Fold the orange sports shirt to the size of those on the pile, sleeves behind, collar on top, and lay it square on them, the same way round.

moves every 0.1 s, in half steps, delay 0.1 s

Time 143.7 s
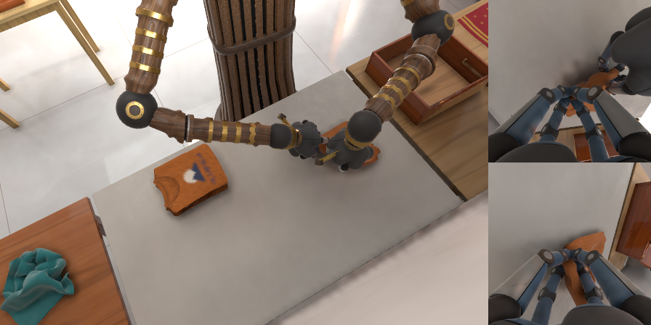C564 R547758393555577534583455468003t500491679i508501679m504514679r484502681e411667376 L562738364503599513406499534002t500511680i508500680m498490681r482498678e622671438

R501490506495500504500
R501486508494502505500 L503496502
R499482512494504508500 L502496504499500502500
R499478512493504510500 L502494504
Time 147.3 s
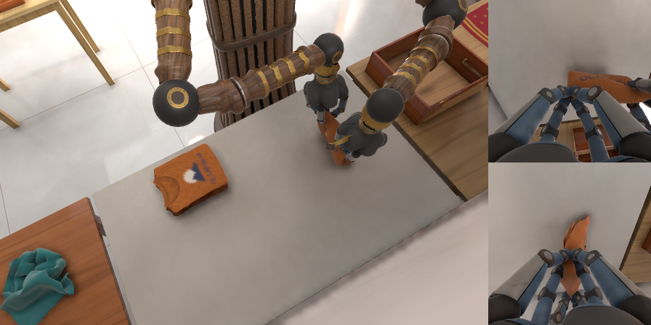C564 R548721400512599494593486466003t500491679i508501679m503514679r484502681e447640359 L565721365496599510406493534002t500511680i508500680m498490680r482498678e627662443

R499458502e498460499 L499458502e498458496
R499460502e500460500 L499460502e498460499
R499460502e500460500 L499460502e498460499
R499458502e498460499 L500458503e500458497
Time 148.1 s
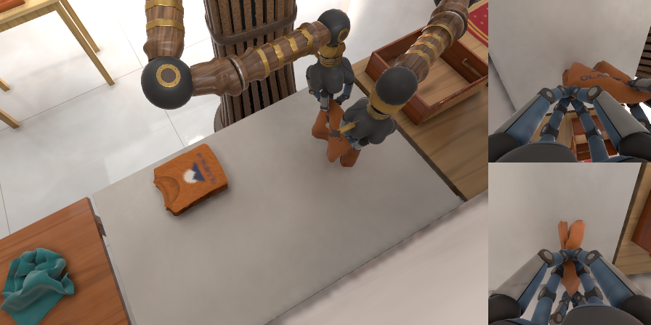C564 R548703399512599494593487466003t500491679i508501679m503514679r484502681e447622359 L565703365496599510406492534002t500511680i508500680m498490680r482498678e627644443

R499460502e500460500 L498458503e500458497
R499458504e500460500 L498458503e500458497
R499458504e500458500 L499458502e498458496
R499458502e498458499 L499458502e498458496
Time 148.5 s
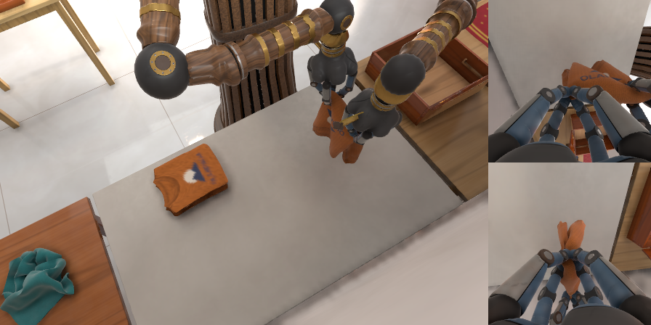C564 R548694400512599494593487466003t500491679i508501679m503514679r484502681e447613359 L565694365496599510406493534002t500511680i508500680m498490680r482498678e627635444

R499460502e497460500 L499460502e498460496
R499462502e497460500 L499462502e498460499
R499466502e499462502 L499466502e498460499
R499476502e499470502 L499476502e498468499
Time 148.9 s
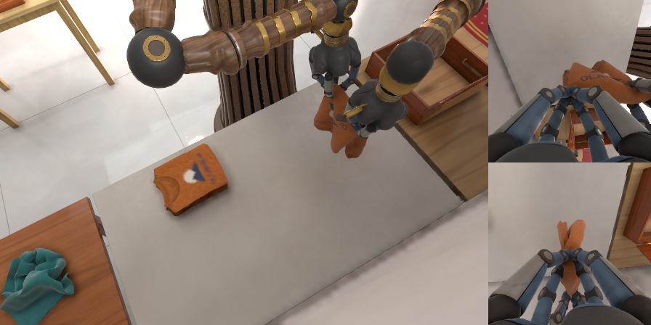C564 R548686399512599494593486466003t500491679i508501679m503514679r484502681e447604359 L565686365496599510406492534002t500511680i508500680m498490680r482498678e627626444

R498488503e499484502 L499486502e498482499
hold
L499498502
hold
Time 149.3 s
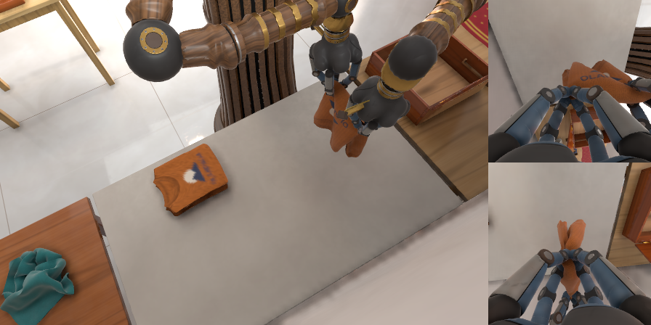C564 R548684400512599494593487466003t500491679i508501679m503514679r484502681e447600360 L565684365496599510406492534002t500511680i508500680m498490680r482498678e627622444

hold
L498496503
hold
hold
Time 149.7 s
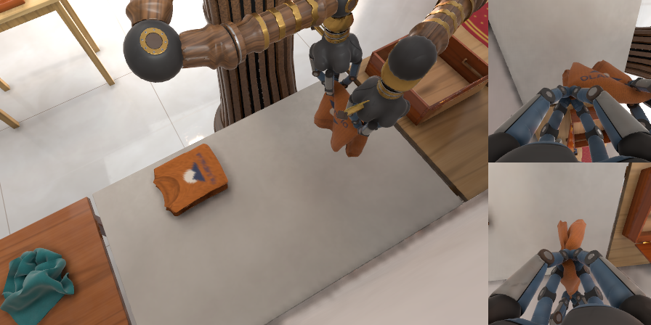C564 R548684399512599494593487466003t500491679i508501679m503514679r484502681e447600359 L565683365496599510406493534002t500511680i508500680m498490680r482498678e627622444

hold
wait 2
R500500503499500502500 L499496502499500502500
R500502503498500503500 L500494503
R500502503498500503500 L500492503499500502500
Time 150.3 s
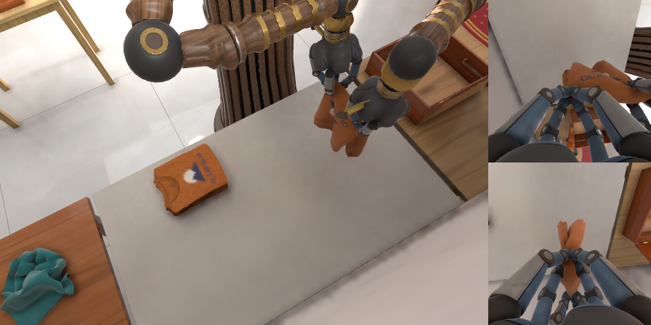C564 R548684400512599494593487466003t500491679i508501679m503514679r484502681e448600359 L564683365495599510406492534002t500511680i508500680m498490680r482498678e627622444

R499504502498500506500 L500492503498500503500
R498506503497500508500 L499492502
R500506503495500506500 L499490502498500503500
R500506503495500506500 L499490504499500504500
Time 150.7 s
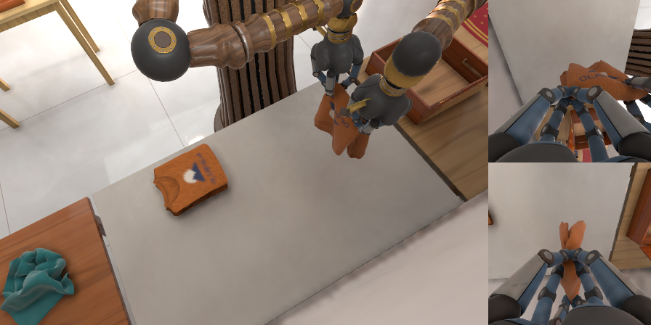C564 R548685400507599492594490466003t500491679i508501679m503514679r484501681e451600359 L565682365493599508407491534002t500511680i508500680m498490680r482498678e628622445

R500506503497500508500 L499490504499500504500
R500506503497500508500 L499490502498500503500
R499504504495500506500 L499490502498500503500
R499504504495500506500 L499492502
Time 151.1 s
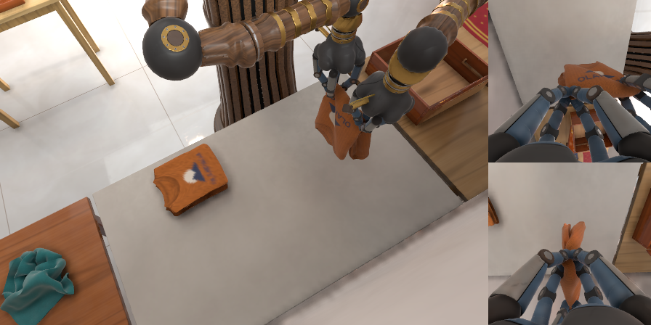C564 R549687400502599489594495466003t500491679i508501679m503514679r484501681e456600360 L565680365490599507407489535002t500511680i508500680m498490680r482498678e628623447

R499506502498500506500 L499492502499498502500
R499504502498500506500 L499492502498498503500
R498502503
L499496504
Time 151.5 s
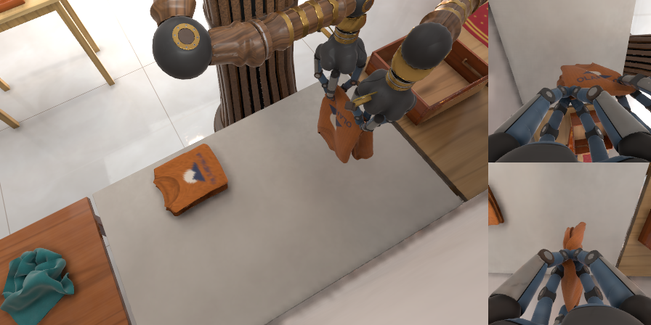C564 R549688400497599487594498466003t500491679i508501679m503514679r484501681e461600360 L565679365488599506407487534002t500511680i508500680m498490680r482498678e629623448

hold
hold
hold
hold
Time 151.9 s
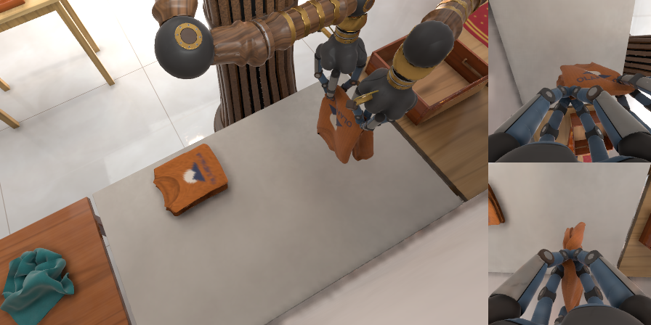C564 R549688400497599487594499466003t500491679i508501679m503514679r484501681e461600360 L565678365488599505407487534002t500511680i508500680m498490680r482498678e629623448

hold
L496498502
hold
hold
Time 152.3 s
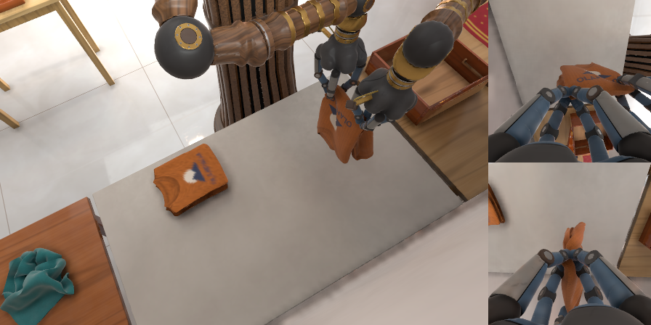C564 R549688400497599487594499466003t500491679i508501679m503514679r484501681e461600360 L565678365488599506407487534002t500511680i508500680m498490680r482498678e629623448

hold
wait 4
B500496500
B500487500
B500477500
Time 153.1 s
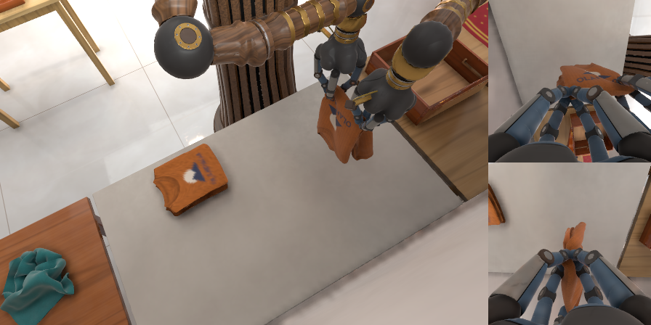C564 R548688400497599487594499466003t500491679i508501679m503514679r484501681e460600360 L564678365488599505407487534002t500511680i508500680m498490680r482498678e628623448

B500467500
B500459500
B500452501
B500446501
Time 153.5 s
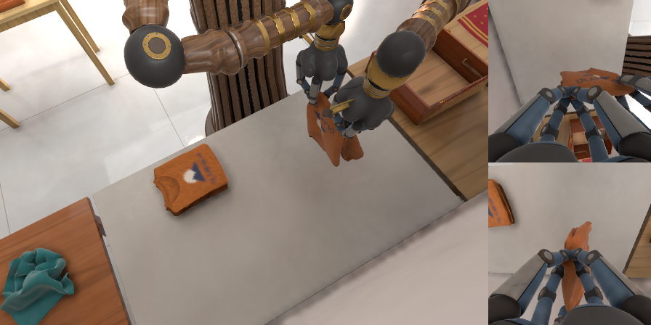C564 R533688394497599487594499466003t500491679i508501679m503514679r484501681e447600355 L549678359488599505407487534002t500511680i508500680m498490680r482498678e615623443

B500441500
B500439500
B500437500
B500437500
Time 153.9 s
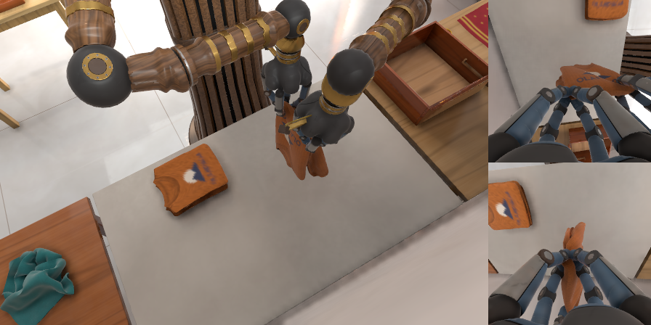C564 R509688385497599487594499467003t500491679i508501679m503514679r484501681e424600346 L525678350488599505407487534002t500511680i508500680m498490680r482498678e592623434

B500439500
B500442500
B500446501
B500452501
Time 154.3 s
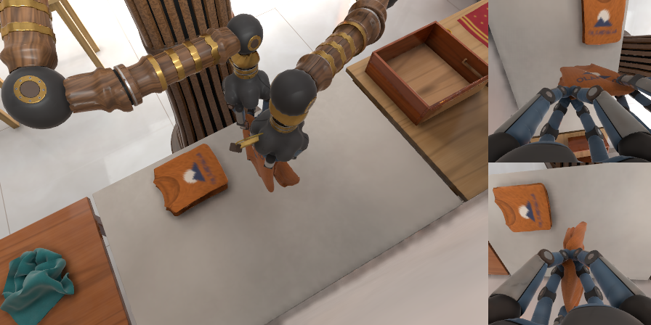C564 R483688375497599487594498467003t500491679i508501679m503514679r484501681e399600336 L499678340488599506407487534002t500511680i508500680m498490680r482498678e567623424

R503500502499500502500 B500460500
R505500504 B500468500
B500477500
B500487500
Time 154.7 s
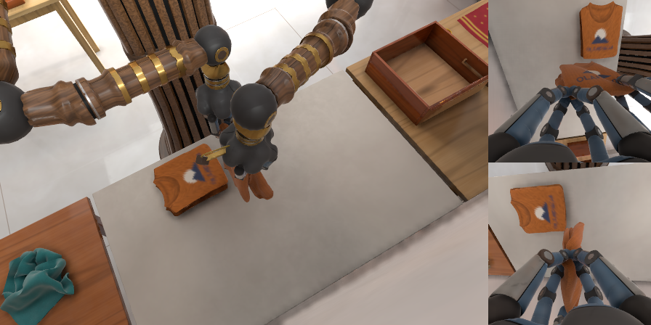C564 R468688369497599487594499467003t500491679i508501679m503514679r484501681e382600330 L483678334488599506407487534002t500511680i508500680m498490680r482498678e550623418

hold
hold
R502498504
L499498502
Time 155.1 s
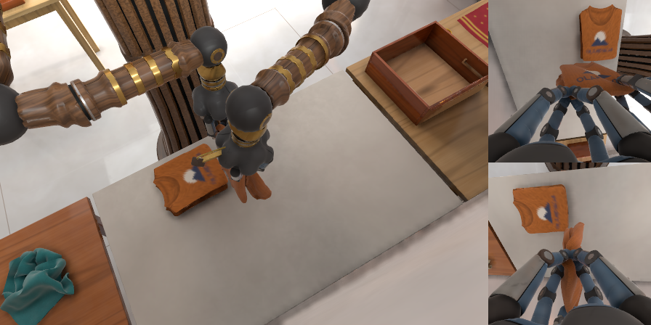C564 R467689368497599487594499467003t500491679i508501679m503514679r484501681e380600328 L483678334488599505407487534002t500511680i508500680m498490680r482498678e547623417

hold
hold
hold
hold
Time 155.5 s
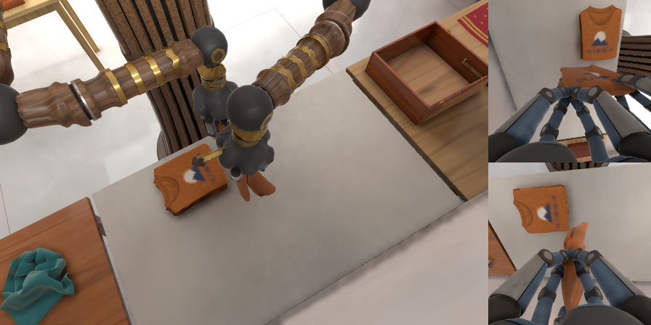C564 R466688368497599487594499467003t500491679i508501679m503514679r484501681e379600328 L482678333488599505407487534002t500511680i508500680m498490680r482498678e547623417

hold
hold
hold
hold
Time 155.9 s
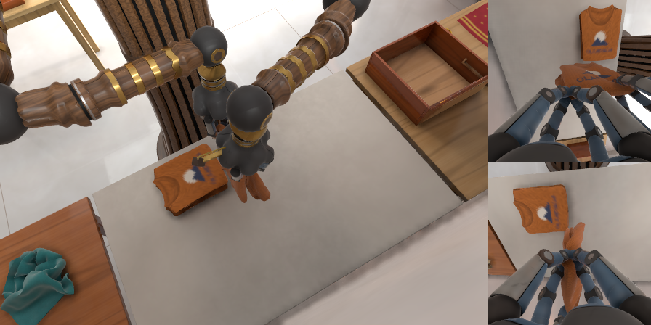C564 R466688368496599487594499467003t500491679i508501679m503514679r484501681e379600328 L482678333488599505407487534002t500511680i508500680m498490680r482498678e546623417

hold
hold
hold
hold
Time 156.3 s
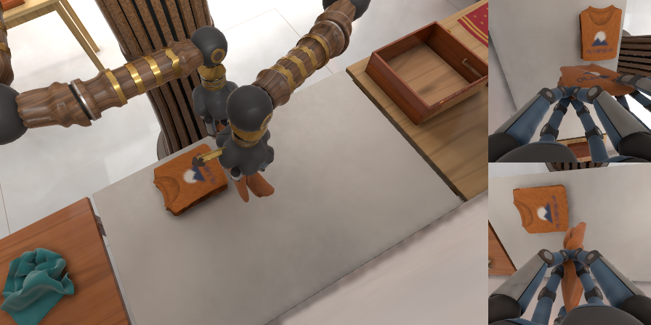C564 R466688368496599487594499467003t500491679i508501679m503514679r484501681e379600328 L482678333488599505407487534002t500511680i508500680m498490680r482498678e547623417

hold
hold
hold
hold
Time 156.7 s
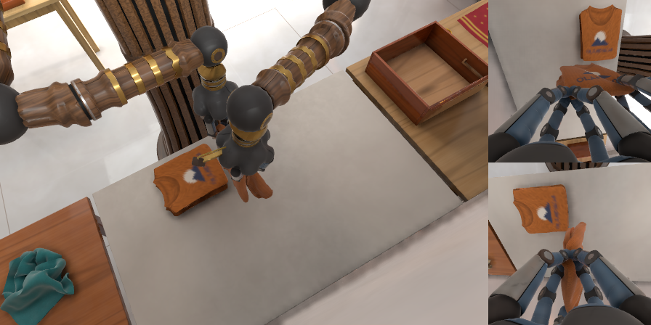C564 R466688368496599487594499467003t500491679i508501679m503514679r484501681e379600328 L482678333488599505407487534002t500511680i508500680m498490680r482498678e547623417

hold
hold
hold
hold
